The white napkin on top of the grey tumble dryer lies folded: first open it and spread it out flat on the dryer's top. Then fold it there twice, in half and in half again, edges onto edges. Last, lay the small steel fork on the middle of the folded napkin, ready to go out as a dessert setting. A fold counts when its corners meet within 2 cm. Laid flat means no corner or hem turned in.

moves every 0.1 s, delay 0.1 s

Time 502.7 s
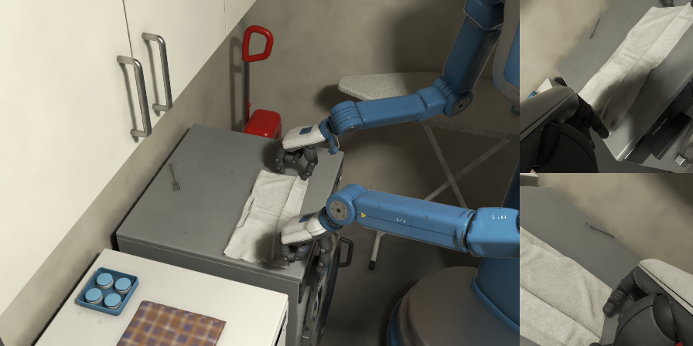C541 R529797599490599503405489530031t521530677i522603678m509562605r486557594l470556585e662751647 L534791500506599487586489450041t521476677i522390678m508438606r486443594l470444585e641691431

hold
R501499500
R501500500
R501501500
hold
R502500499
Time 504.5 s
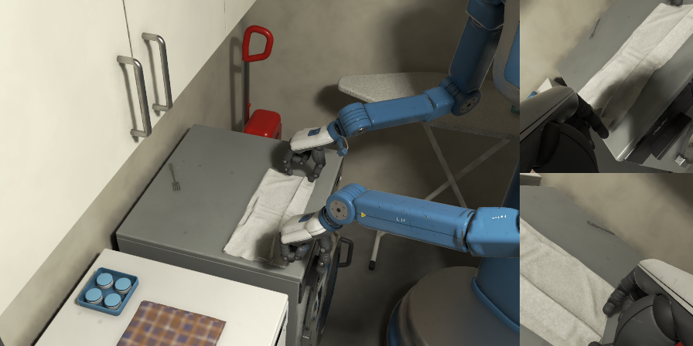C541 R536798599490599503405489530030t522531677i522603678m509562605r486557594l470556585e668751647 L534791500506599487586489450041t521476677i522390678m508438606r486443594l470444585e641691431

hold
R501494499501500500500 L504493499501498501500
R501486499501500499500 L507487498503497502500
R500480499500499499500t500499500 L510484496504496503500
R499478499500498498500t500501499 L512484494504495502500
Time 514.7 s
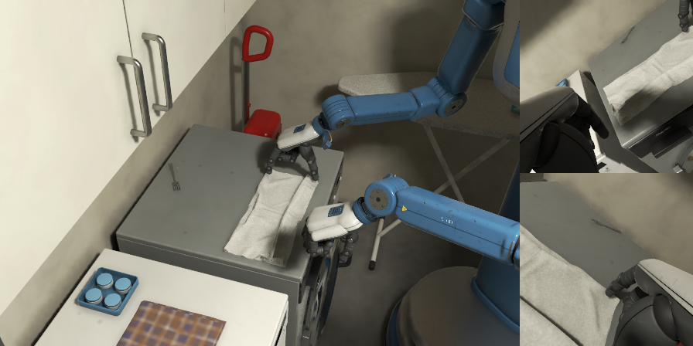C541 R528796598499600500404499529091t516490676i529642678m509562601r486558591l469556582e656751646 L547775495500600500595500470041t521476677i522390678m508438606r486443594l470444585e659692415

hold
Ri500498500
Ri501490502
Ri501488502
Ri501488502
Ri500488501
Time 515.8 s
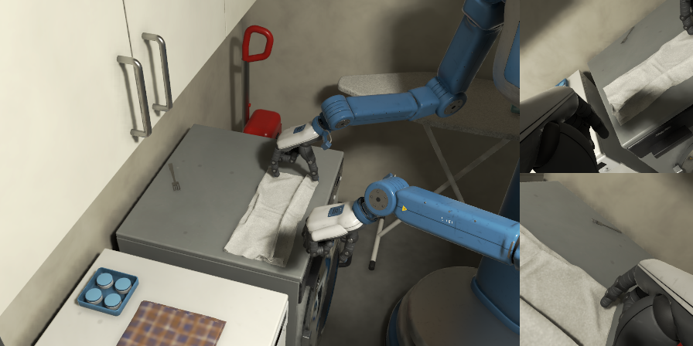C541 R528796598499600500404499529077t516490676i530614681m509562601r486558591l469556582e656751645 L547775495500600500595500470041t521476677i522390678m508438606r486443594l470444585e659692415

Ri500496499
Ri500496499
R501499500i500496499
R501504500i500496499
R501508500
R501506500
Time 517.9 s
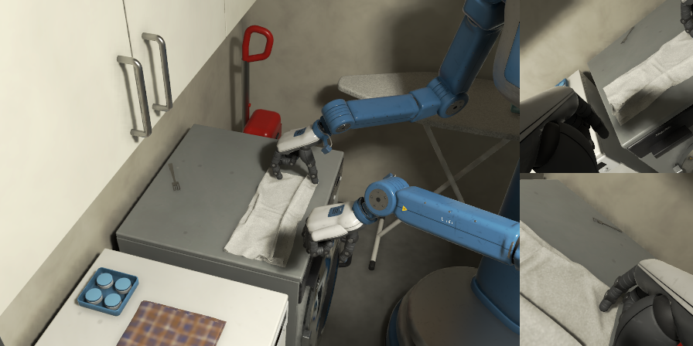C541 R528799598498600501404498529072t516490676i530604678m509562601r486558591l469556582e657752645 L547775495500600500595500470041t521476677i522390678m508438606r486443594l470444585e659692415

R502502500
hold
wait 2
R502502500501500500500
hold
R502501500500500500500
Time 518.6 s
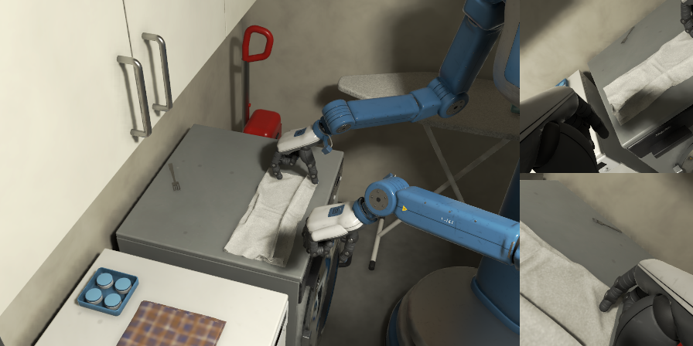C541 R528799598497600501404497529072t516489676i530604678m509562601r486558591l469556582e658752645 L547775495500600500595500470041t521476677i522390678m508438606r486443594l470444585e659692415

hold
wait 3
Ri499512501
hold
Ri499512500
Ri500512500
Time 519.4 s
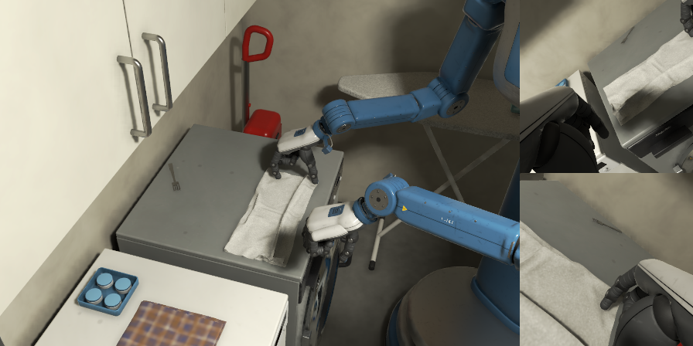C541 R528799598497600501404497529075t516490676i529611679m509562601r486558591l469556582e658752645 L547775495500600500595500470041t521476677i522390678m508438606r486443594l470444585e659692415

Ri500512500
Ri500512499
Ri500511499
Ri500508499
hold
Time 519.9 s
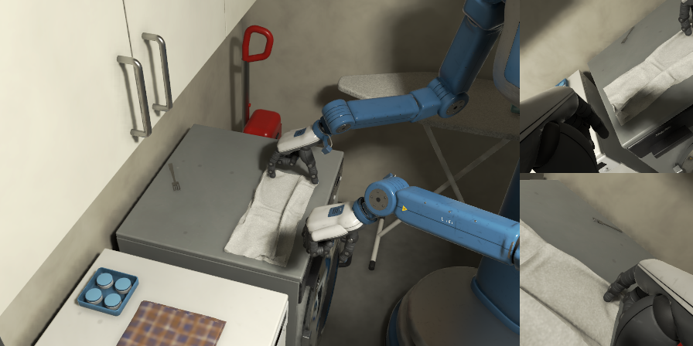C541 R528799598498600500404498529085t516490676i529630678m509562601r486558591l469556582e657752645 L547775495500600500595500470041t521476677i522390678m508438606r486443594l470444585e659692415

Ri500504500
hold
hold
hold
R501488500
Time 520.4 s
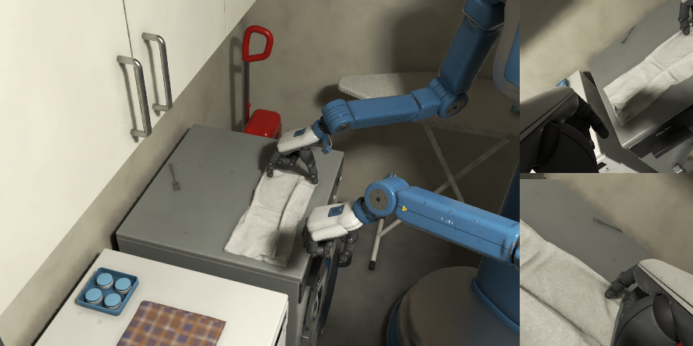C541 R528799598498600500404498529088t516490676i529636678m509562601r486558591l469556582e657752645 L547775495500600500595500470041t521476677i522390678m508438606r486443594l470444585e659692415

R501476500500499500500
R499469498500495499500
R497468497500492499500
R495470497500490499500
R495474497500490499500
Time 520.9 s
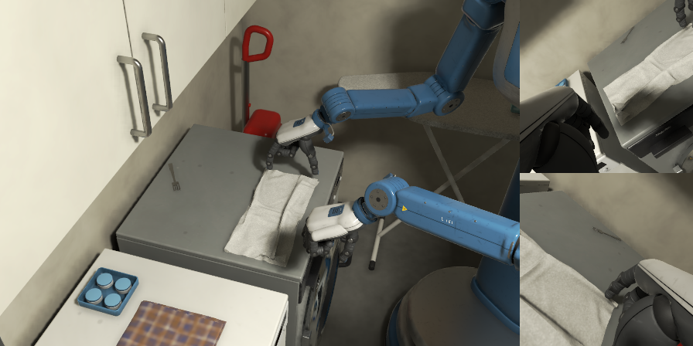C541 R527788598498600500403498523088t516490676i529636678m509562601r486558591l469556582e654750648 L547775495500600500595500470041t521476677i522390678m508438606r486443594l470444585e659692415

R496479497500491499500i501500500
R497481497500492500500e484493513
R498484498500493500500
R499488498499495500500
R500493499499497500500
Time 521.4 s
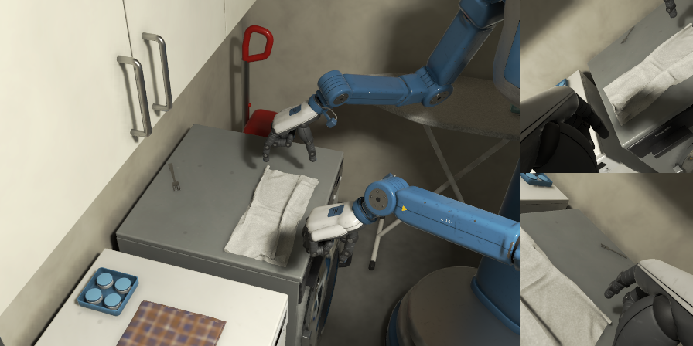C541 R525777597499600501400499507088t516490676i530636678m509562601r486558591l469556582e646747655 L547775495500600500595500470041t521476677i522390678m508438606r486443594l470444585e659692415

hold
R501498499
hold
Rt505502500i491495500m500500504r500500503l501500503 L500499501t501498500i500501500
R503500501500502501500t505506500i491491500 L491501506500500501500t501494500i500505500
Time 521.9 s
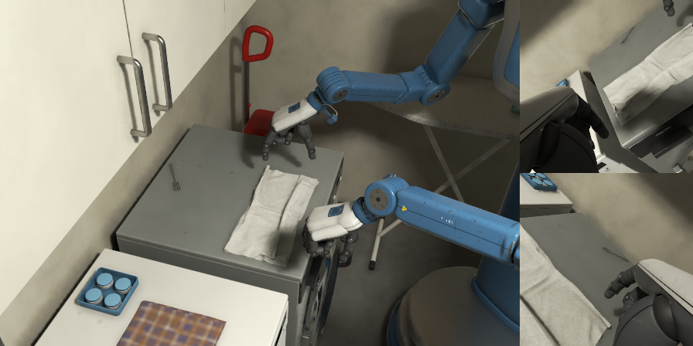C541 R524775596499600501400499504088t516490676i530636678m509562601r486558591l469556582e645746656 L547775495500600500595500470041t521476677i522390678m508438606r486443594l470444585e659692415

R505501502500504501500t504508500i494489500 L481503512501500503500t500494500
R506503502501505502500t501509500i499490500 L473505518501500504500i500504500
R507503502501506503500t500510500i500490500 L468507521501500504500t500498500m501500500l500500499
R510505503501508503500t500510500i500490500 L464508524501500505500t500492499i500508499m501500497r500500497l500500497e474509531
R513507503501511504500t500511500i500490500 L462508525502500506500t500499500i499502500m501500500r501500500l500501500e474509533
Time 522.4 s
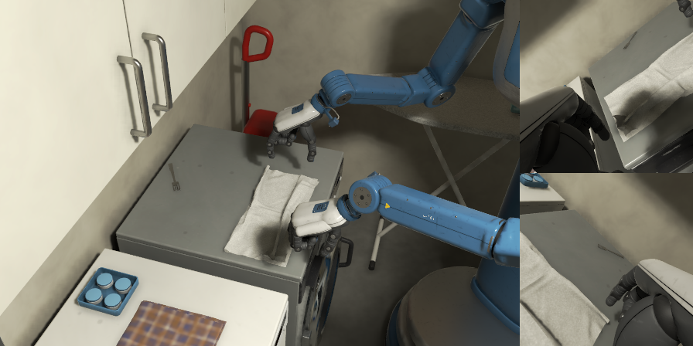C541 R526777597496600501401496512068t521502676i522621678m509562605r486558594l470556585e649748654 L535778502497600501595504470033t521470677i522395678m509438605r486443594l470444585e651695423

R519514503501512504500t500511500i500490500 L464511524501500505500t500502500m500500501r500500501l501500501e475509535
R525520502501512504500t500511500i500489500 L467515521500500504500e477509537
R522521500501508503500t500511500i500495500 L472516517
R516517499t500511500i500496500 L477517514
R509516499t500504500i500499500 L485517508
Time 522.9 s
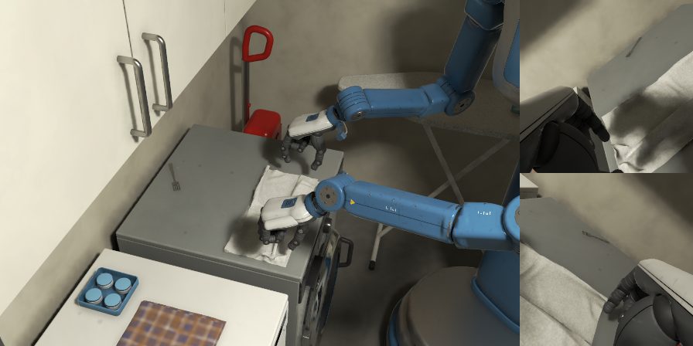C541 R534784599491600503405490530044t521518676i522605678m509562605r486558594l470556585e665751647 L517784513492600503595508469031t521470676i521397678m509438605r486443594l470444585e637698442

R506517499t500504500i500491499m500500499r500500499l500500499 L493516504
R504511499t500500501i500499500m499500500r500499500l500500499 L498509501
Rt500503500l500499500 L501502500
Rt500506500i500498500l501500500
Rt500504500i499501500
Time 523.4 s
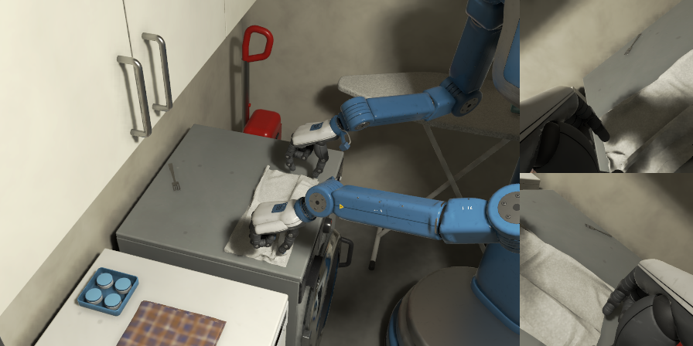C541 R537792598490599503405490531035t521526677i522602678m508562605r486557594l470555584e669751646 L510792517491600503595509469031t521470676i521397678m509438605r486443594l470444585e635701449

R501499500 L502500500501500501500
R501504500 L502505500
R501509500 L502509500
R502510500500499500500 L502510500
R502508500 L502507499500499501500
